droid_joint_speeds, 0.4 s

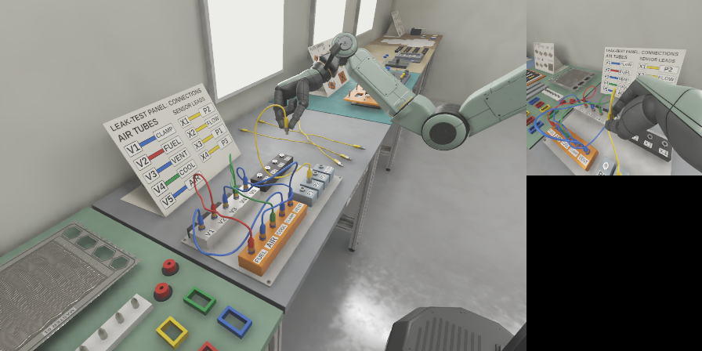R joints 5 36 88 43 -92 10, 725 138 1092, -19 62 -76, 97 25 -3, 0, tips 21 42 148, 22 68 150, 8 54 76, -13 52 68. Torso joints 692. Base. Camera 373 808 1410, 45 -70 -55, -85 -53 -2

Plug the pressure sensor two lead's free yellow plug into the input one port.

[0.03, 0.14, -0.76, -0.16, 0.51, -0.08, 1.00, 0.000, 0.000, 0.000, 0.000, 0.000, 0.000, 0.000, 0.000, 0.000, 0.000, 0.000, 0.000, 0.000, 0.000, 0.000, 0.000]
